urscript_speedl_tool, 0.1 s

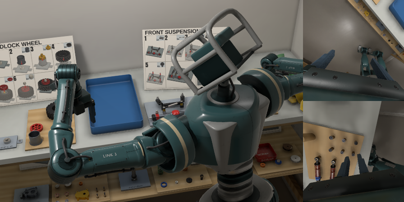R 472 1153 1591, 0 100 0, 47 0 -88, 24. L -283 905 1139, 0 100 0, 79 0 62, 110. Base. Camera 1213, -2 58 81, 100 3 0

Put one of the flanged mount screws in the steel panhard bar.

speedl(in_tool([0.002, -0.002, 0.024, 0.00, -0.02, 0.04]), a=5) # right
rq_move(199) # right
speedl(in_tool([0.000, 0.000, 0.000, 0.00, 0.00, 0.00]), a=5) # left
rq_move(0) # left
set_base([0.000, 0.000, 0.00])
